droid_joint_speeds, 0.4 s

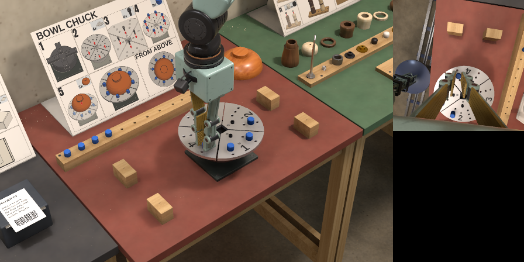R joints -39 35 120 0 25 120, 534 414 125, 0 0 -100, 99 17 0, 17. Torso joints 155. Camera -531 977 1192, 67 -34 -65, -47 -88 -3

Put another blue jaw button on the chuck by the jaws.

[0.00, 0.00, 0.00, 0.00, 0.00, 0.00, 0.84, 0.000]
